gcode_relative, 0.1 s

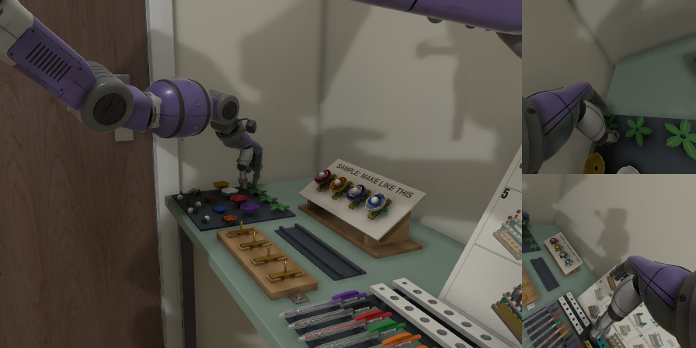R 493 -163 372, 0 0 -100, 95 30 0, 96, tips 15 -12 123, 21 106 124, 4 106 125, -13 107 122. L 626 460 19, 1 0 -100, -88 -48 0, 18, tips 15 -24 125, 15 -70 125, 7 -44 74, -10 -41 66. Base. Camera 83 -458 339, 51 82 -27, 85 -53 1

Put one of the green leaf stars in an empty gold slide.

T2 G91 G1 X0.0 Y0.0 Z0.0 A0.0 B0.0 C0.0 S12.4
T2 M100 (thumb) 0.1 -2.4 0.0
T2 M100 (index) 0.1 2.8 0.1
